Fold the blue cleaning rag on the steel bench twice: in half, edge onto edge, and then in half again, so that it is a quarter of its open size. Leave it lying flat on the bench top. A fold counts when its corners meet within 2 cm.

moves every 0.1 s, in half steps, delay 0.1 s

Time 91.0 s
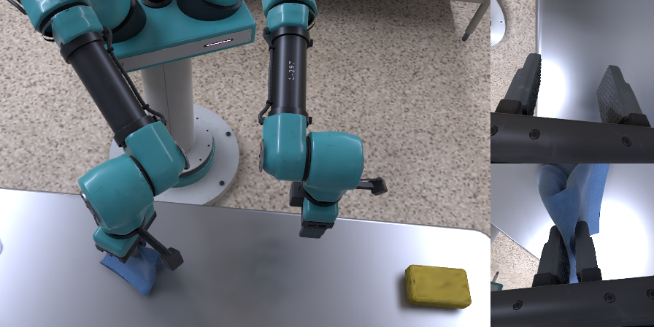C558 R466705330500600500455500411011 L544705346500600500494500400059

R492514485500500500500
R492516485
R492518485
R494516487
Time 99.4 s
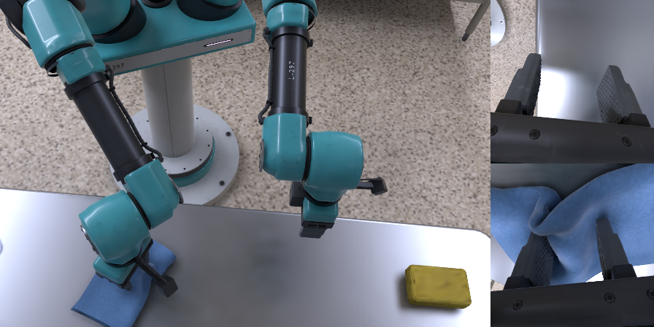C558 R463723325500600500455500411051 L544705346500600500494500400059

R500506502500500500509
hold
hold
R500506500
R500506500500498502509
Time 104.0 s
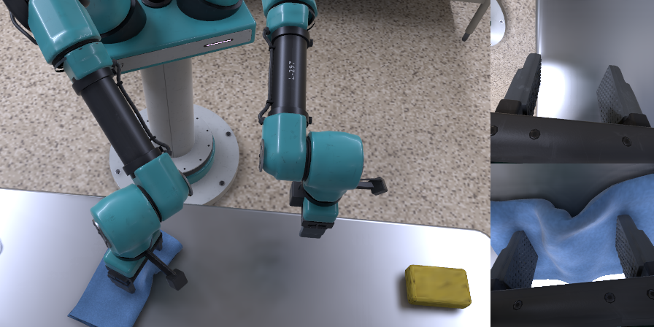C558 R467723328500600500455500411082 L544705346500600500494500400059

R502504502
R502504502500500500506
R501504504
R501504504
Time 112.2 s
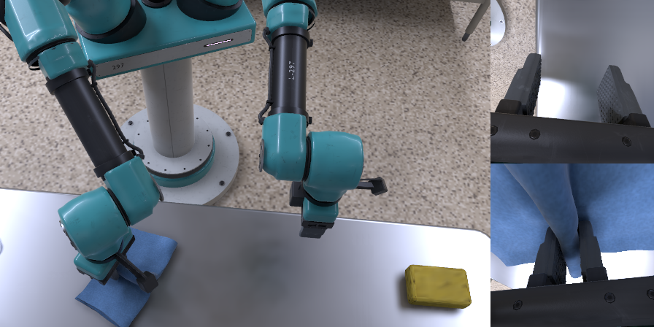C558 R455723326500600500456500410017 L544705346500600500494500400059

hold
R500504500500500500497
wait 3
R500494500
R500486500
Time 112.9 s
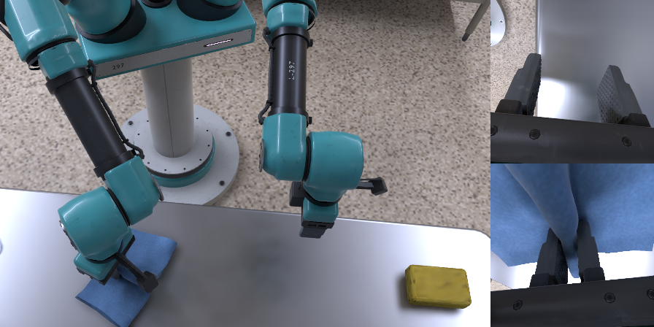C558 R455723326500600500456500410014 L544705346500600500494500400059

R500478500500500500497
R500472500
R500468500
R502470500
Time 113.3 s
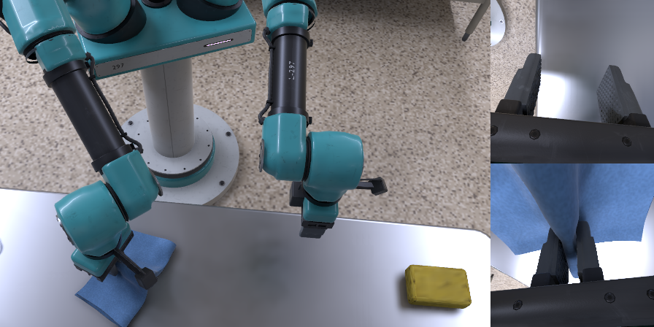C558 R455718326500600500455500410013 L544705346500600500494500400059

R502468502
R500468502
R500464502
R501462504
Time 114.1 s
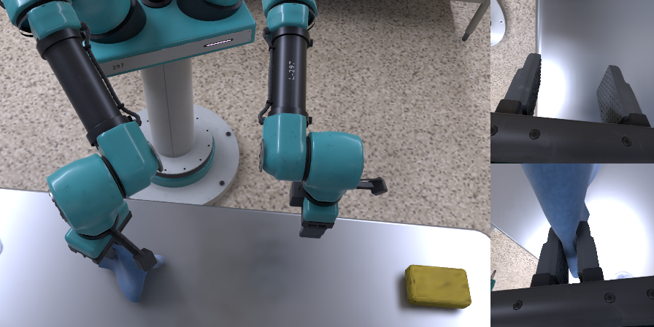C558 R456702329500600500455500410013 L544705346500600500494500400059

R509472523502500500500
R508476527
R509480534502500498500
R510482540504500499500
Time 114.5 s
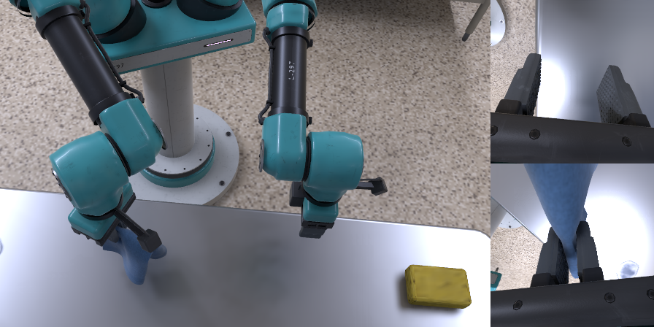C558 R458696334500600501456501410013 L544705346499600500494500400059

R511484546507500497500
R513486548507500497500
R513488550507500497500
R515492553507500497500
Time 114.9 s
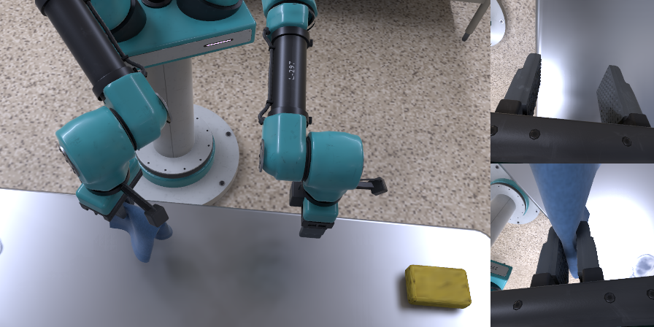C558 R461692344502600505455505411013 L544705346499600500494500400059

R515496551507500497500
R517500547507500497500
R514502542507500497500
R514502544507500497500
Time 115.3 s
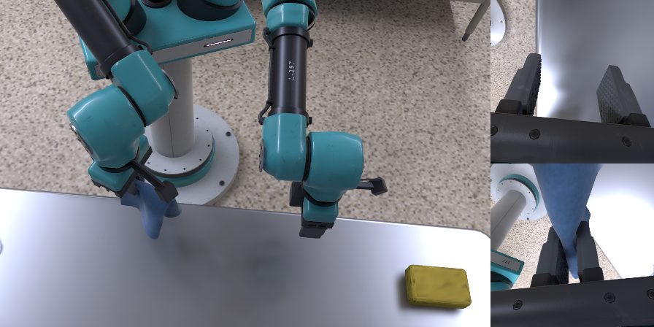C558 R464692355504600509456510411013 L544705346499600500494500400059

R516500545507500497500
R518500543
R516502541504500499500
R517500539507500497500
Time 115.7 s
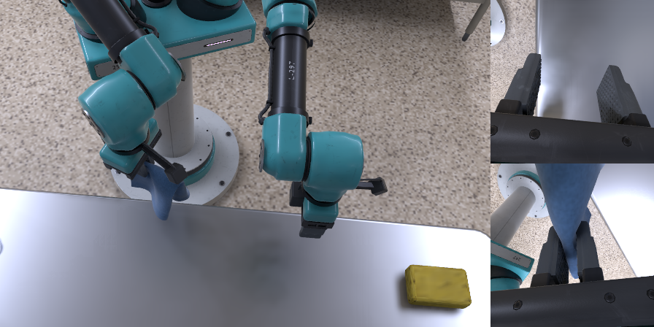C558 R468692364506599512456513411013 L544705346499600500494500400059

R517500537507500497500
R517502535507500497500
R515504533
R516502531505500497500
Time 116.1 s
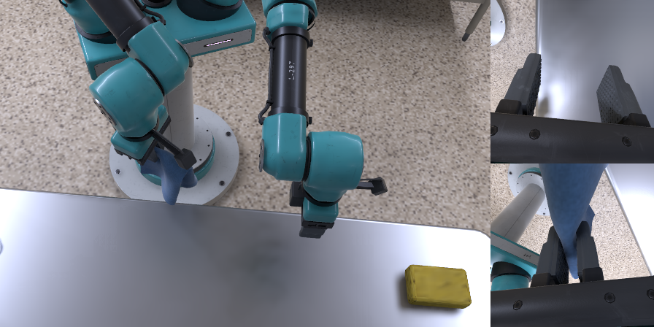C558 R471693372508598516456518412013 L544705346500600500494500400059

R514502528507500497500
R513506524507500497500
R511508522505500497500
R511510522507500497500
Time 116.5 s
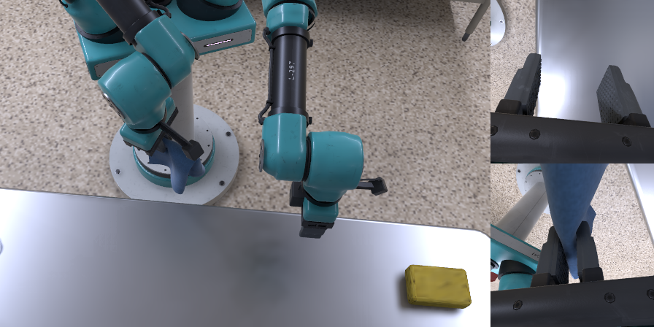C558 R474694378510597520456522413013 L544705346500600500494500400059

R509510520
R508510515504500499500
R505506509
R502504502502500498500
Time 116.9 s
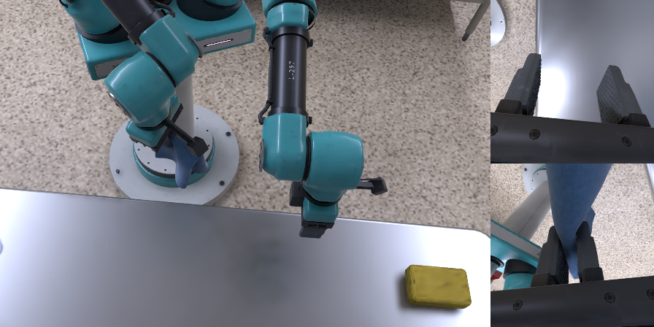C558 R476696381511597523457526414013 L544705346500600500494500400059

hold
hold
hold
hold
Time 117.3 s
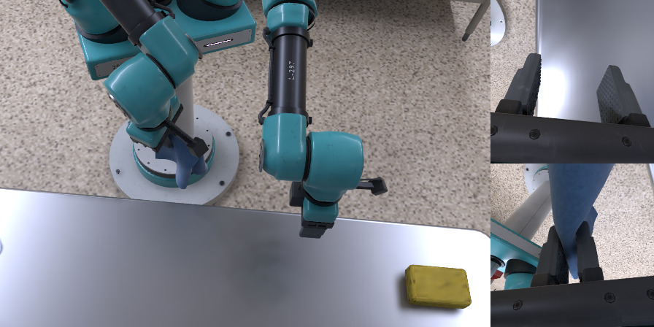C558 R476696382512596524457526414013 L544705346500600500494500400059

hold
hold
hold
hold
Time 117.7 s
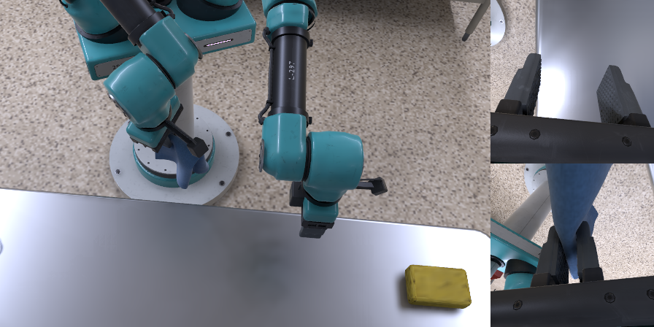C558 R476696382512596523457526414013 L544705346500600500494500400059

hold
hold
hold
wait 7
R500508500
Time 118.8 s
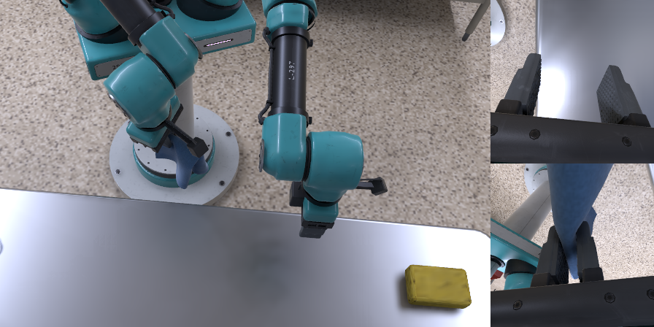C558 R476696382512596523457526414013 L544705346500600500494500400059

R500516500502500500500
R500520500502500498500
R500520500502500498500
R500522500504500499500
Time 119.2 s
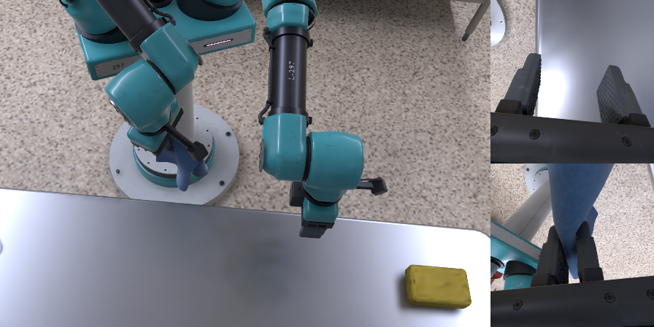C558 R476699382512596524457527414013 L544705346500600500494500400059

R500524498505500497500
R497526493507500497500
R495528491507500497500
R494526487507500497500
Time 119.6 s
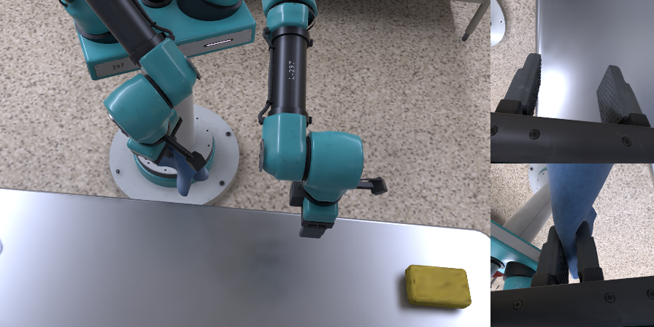C558 R476705381514595528458531415013 L544705346500600500494500400059

R492518483507500495500
R489514476509500495500
R488510474509500495500
R484506469509500495500
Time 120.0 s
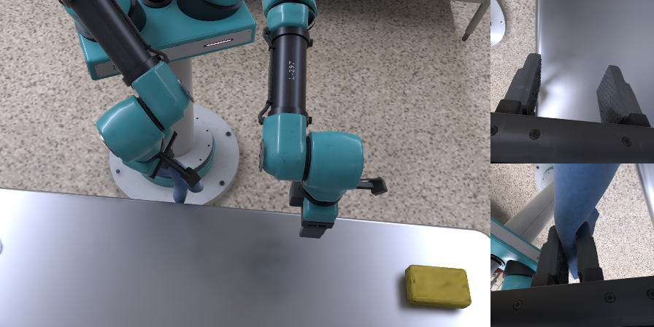C558 R474709377517593533459537417013 L544705346500600500494500400059

R482506469511500495500
R481506467511500495500
R483504465511500495500
R483502465511500495500
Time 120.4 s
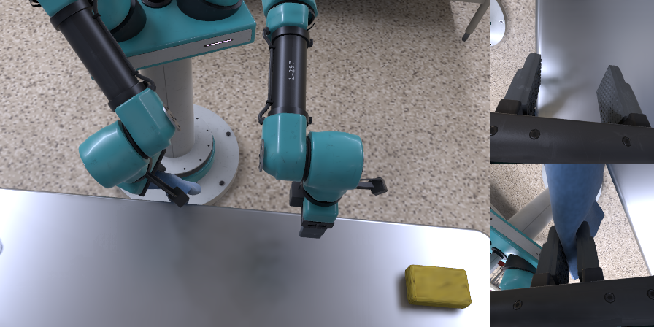C558 R470710370520589540460545420013 L544705346500600500494500400059

R485500465509500495500
R483500465511500495500
R483498465511500495500
R483500465511500494500
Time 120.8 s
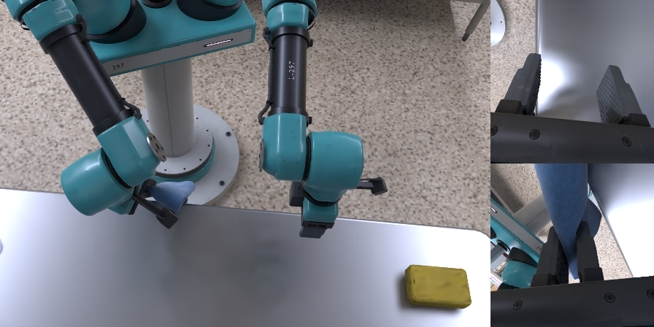C558 R467710362523585547462552424013 L544705346500600500494500400059

R485502465509500493500
R483508465509500495500
R483508467511500495500
R485510467511500495500
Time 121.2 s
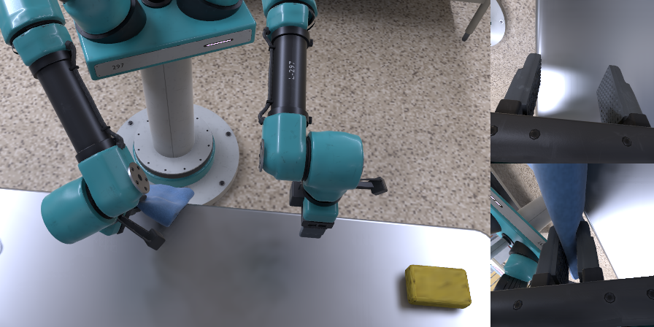C558 R463710354526581553464559428013 L544705346500600500494500400059

R486510468509500495500
R486510470509500495500
R484510471507500497500
R486512472507500497500
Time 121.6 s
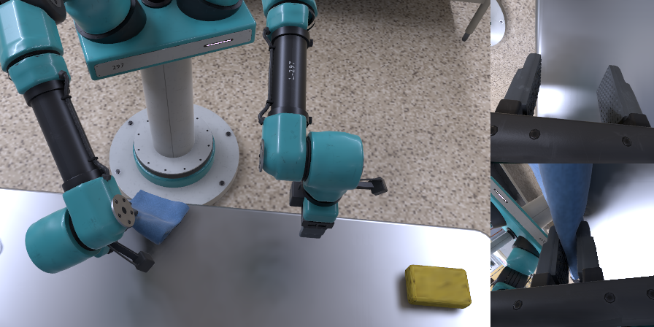C558 R460712348529576558466565432013 L544705346500600500494500400059

R488512474
R486514474504500499500
R486510474504500499500
R490514474
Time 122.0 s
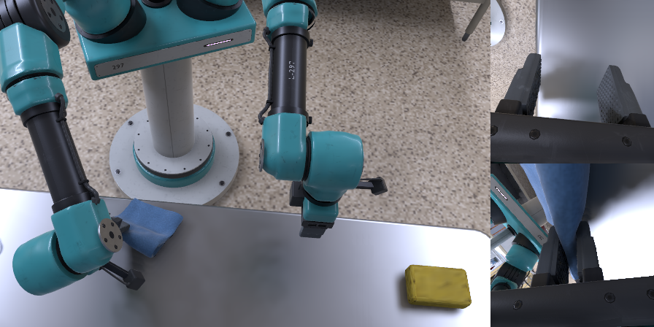C558 R456715342530574561467568434013 L544705346500600500494500400059

R491512477502500498500
R489512478
R489510480
R490510482
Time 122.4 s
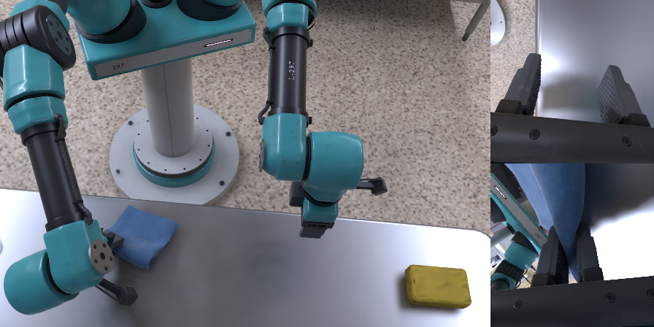C558 R454718337530572562468569435013 L544705346500600500494500400059

R492512485502500498500
R494510485
R494510487
R495506493
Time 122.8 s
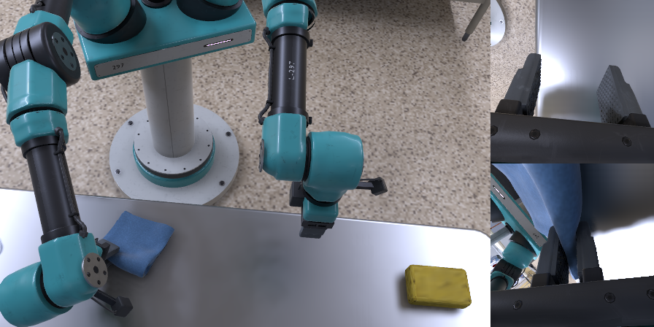C558 R453720333531572562468570436013 L544705346500600500494500400059

hold
hold
L492502503499500504500
L479502503501500508500
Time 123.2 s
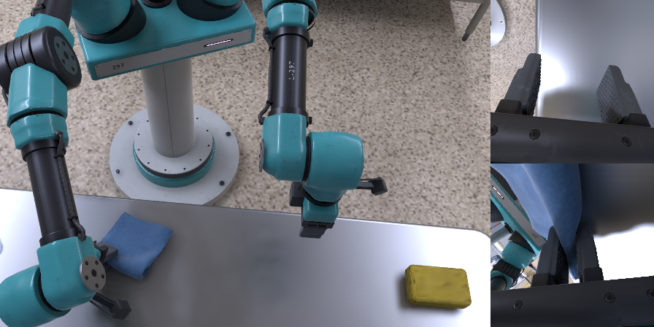C558 R452720333531572562468570436013 L544705346499600500494500400059

L471500504501500510500
L465502505500500512500
L461500504500500514500
L455502506502500514500
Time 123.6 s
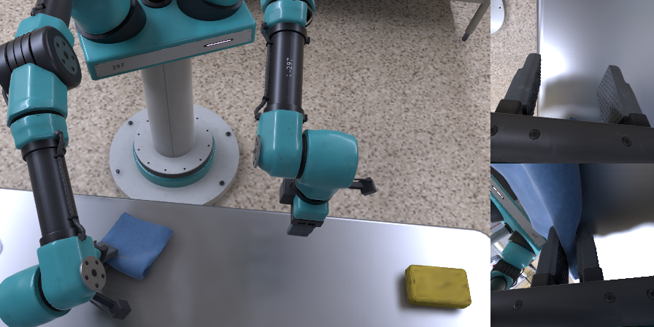C558 R452720333531572562468570436013 L538705347491600500494500400059

L453502505502500516500
L452504507501500518500
L452504507501500518500
L452502507502500516500
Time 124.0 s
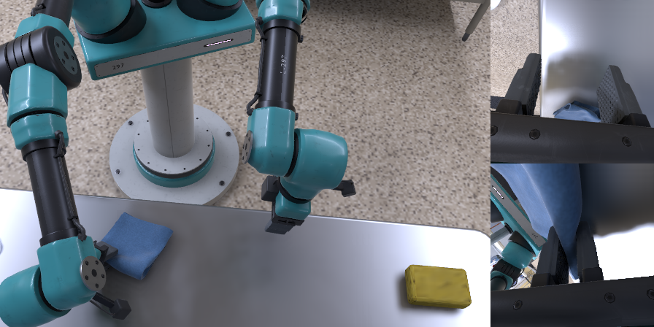C558 R452720333531572562468570436013 L527706348479598501494500400059

L452502507502500516500
L455502506500500516500
L459502504500500516500
L465502505502500514500
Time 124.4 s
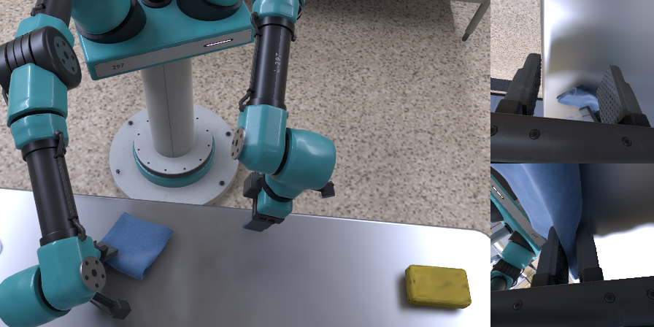C558 R452720333531572562468570436013 L517707350467594501494500400059

L471502504502500512500
L477502503501500510500
L486502502
hold
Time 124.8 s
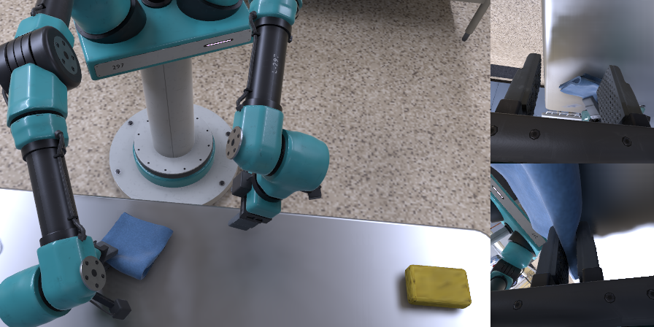C558 R452720333531572562468570436013 L511707350459591502494500400059

hold
hold
R504500499500506500500 L507498497
R510500497502510500500 L513500496
R512500498502512500500 L517502496
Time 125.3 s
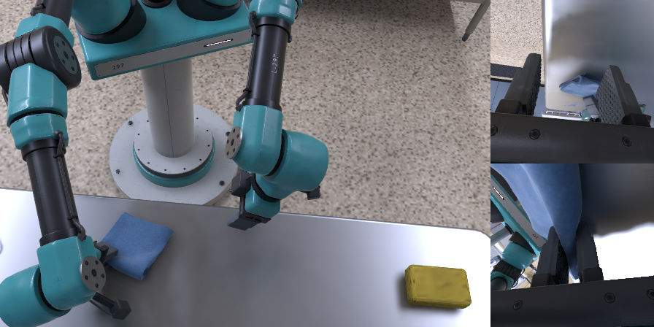C558 R452720333532572562467570436013 L512707350459591502494500400059

R512502498500514498500 L517502494
R512500498500516498500 L517500492
R513500496502516498500 L519500493
R515498496502518498500 L522500491
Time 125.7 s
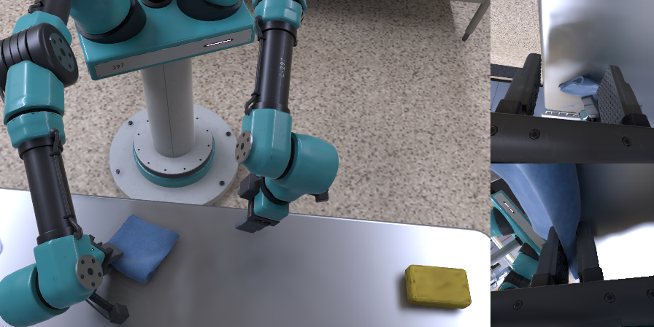C558 R455721332538571559461570440013 L515707349459591502494500400059

R514500498502518500500 L523502491
R516500498502520498500 L525502492
R518500499502520498500 L525502492
R519498497502520498500 L523500491
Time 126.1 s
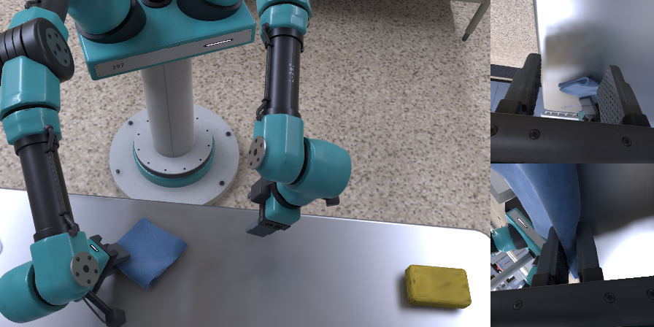C558 R459721332547570554454572447013 L520707347459591502494500400059

R521498497502520498500 L525500492
R520498499500522498500 L525502492
R520498499500524498500 L525504494
R520498499503524496500 L523502493
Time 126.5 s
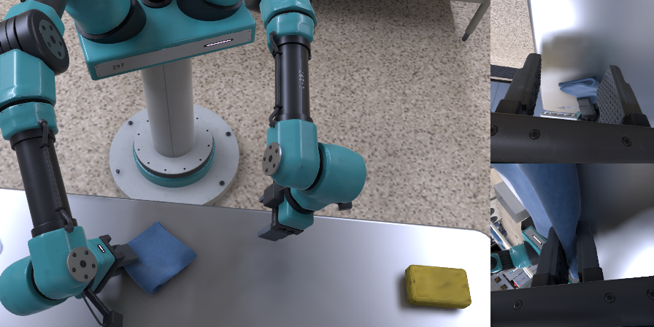C558 R463720331555569547448573456013 L526707345459591502494500400059

R522498499503524496500 L521502493
R524498499503524496500 L519502493
R524496501503524496500 L519502493
R524500503503524496500 L517502494
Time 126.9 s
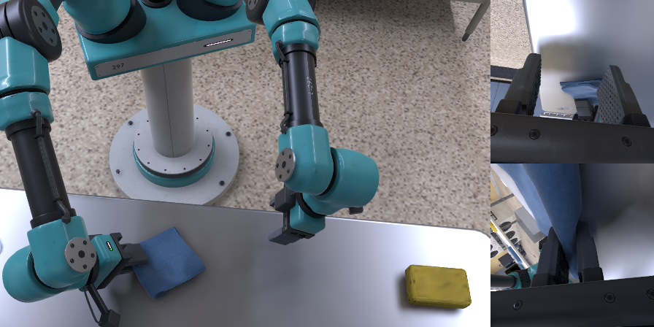C558 R468720331565566538443575467012 L530708344459591502494500400059

R524498503501524496500 L512502498
R524498501501524496500 L508500499
R522498501503522494500 L502500498
R520498503503520492500
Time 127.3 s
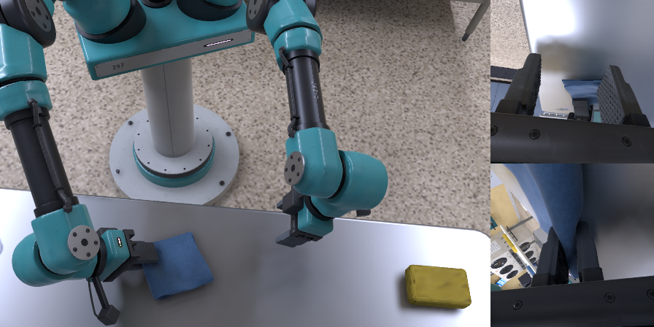C558 R473720331572564526440577478012 L533708343459591502494500400059

R520496503503520490500
R522492503502518486500
R520492505502516484500
R517490507503516480500
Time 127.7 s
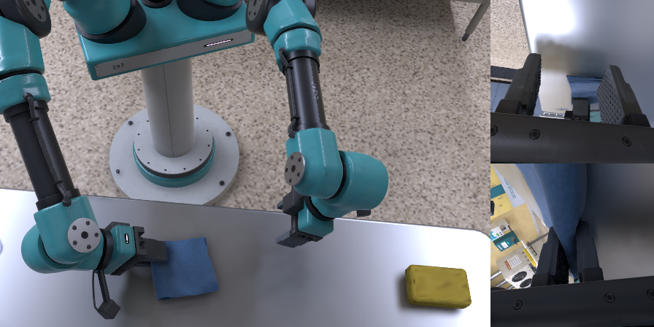C558 R478719332580558516443582488012 L533708343459591502494500400059

R517488507503514478500
R513488508503508478500
R511486510503504478500
R507486509503504478500
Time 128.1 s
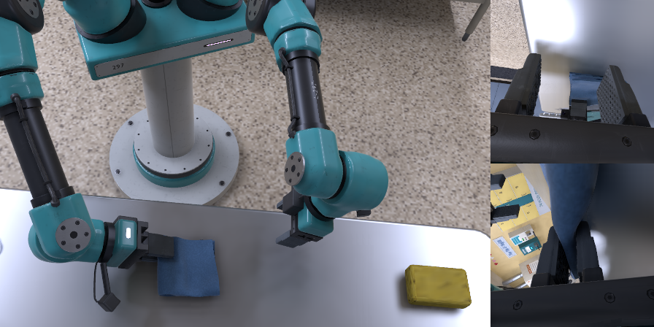C558 R481716333589545509455589495012 L533708343459591502494500400059

R505484509503504478500
R503486508501502480500
R503486510501500482500
R503488510503500482500
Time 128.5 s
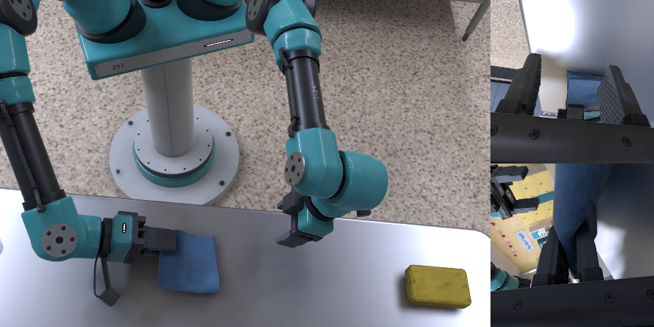C558 R483713335595531508469595497012 L533708343459591502494500400059

R501490510502500484500
R499492510500500486500
R498492512500500488500
R498496512501500490500
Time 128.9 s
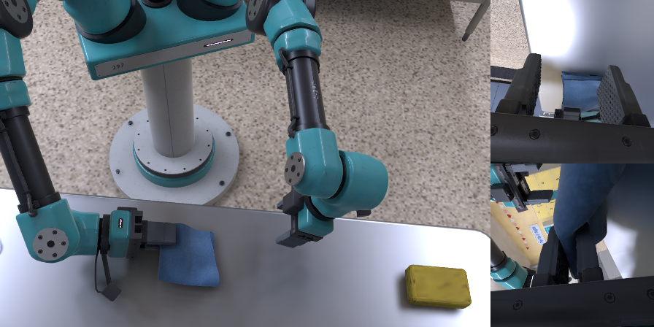C558 R483711338598519508481598498012 L533708343459591502494500400059

R498496512501500492500
hold
hold
hold
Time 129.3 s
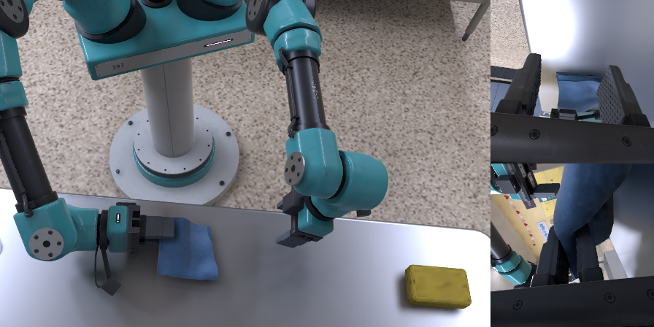C558 R483710340599514508486599499012 L533708343459591502494500400059

hold
L494504499500500498496
L488508498501498496500
L484508500499498494496
L486508502499498492500
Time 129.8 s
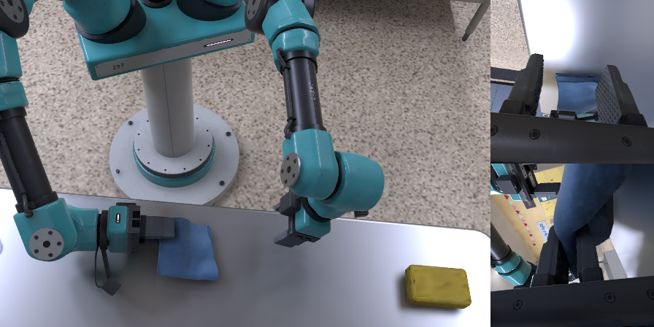C558 R483710340599514508486599499012 L532709343461592502495500400055

L482510501501496492496
L478512499501496492500
L476512497499496490496
L478514499500494488500
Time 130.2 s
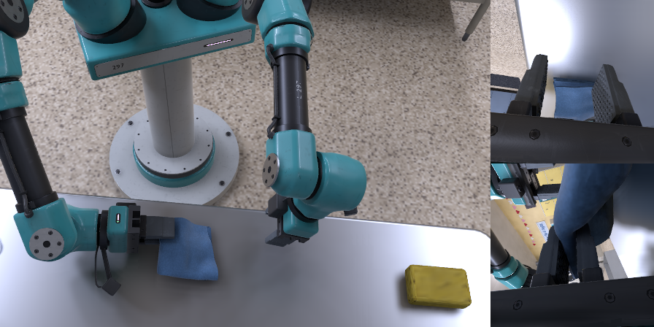C558 R483710340599514508486599499012 L528711343466594502497501400047

L476514501500494488496
L472514500499496490500
L472516500501496490496
L474518500502494488500
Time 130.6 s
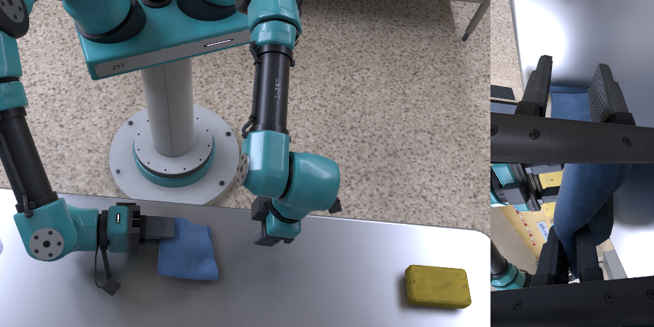C558 R483710340599514508486599499012 L522714343474597500501500400039

L472516500500496488496
L472516500500496488500
L476516501500494488496
L473516502500494488500
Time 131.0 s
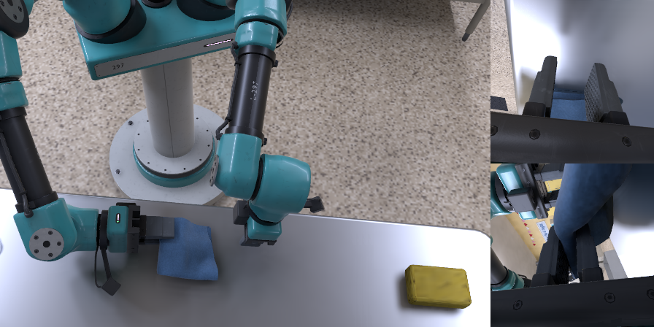C558 R483710340599514508486599499012 L517718343482598500505501400031

L474514500500496488496
L476514499501496490500
L476514499501496490496
L478514499499496492500
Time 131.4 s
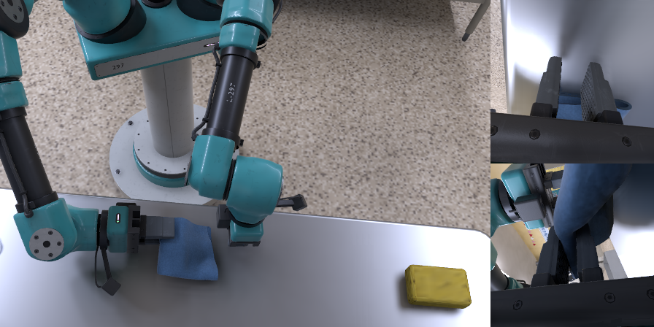C558 R483710340599514508486599499012 L511721343491600500508501400023

L480512501499496492497
L482510499501496492500
L482506499501498494500
L486506500499498494500
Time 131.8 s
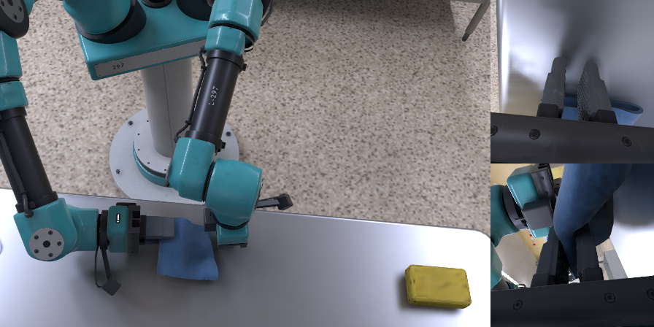C558 R483710340599514508486599499012 L507724343497600500511500401016

hold
L498502500
hold
hold
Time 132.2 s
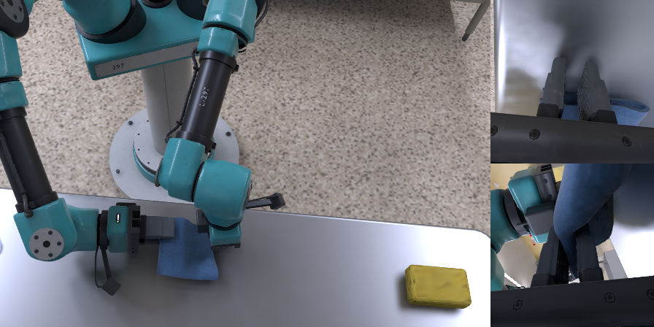C558 R483710340599514508486599499012 L505724343500600499512499401016

R500502500
R500504500499500504500
R502506500499500506500
R502504500499500508500
R502504500501500508500
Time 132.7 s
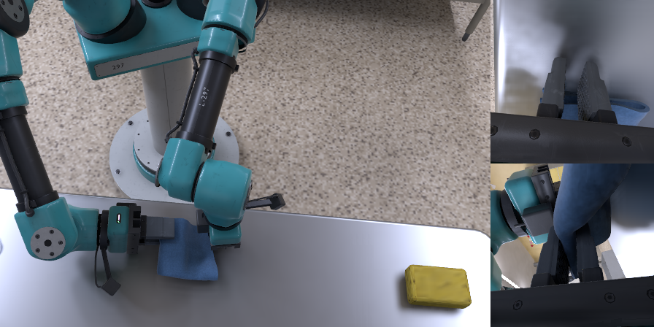C558 R483711340598517508484599498012 L505724343500600499512499401016

R502504500501500510500
R502506500499500510500
R500504500499500508500
R500504500499500506500
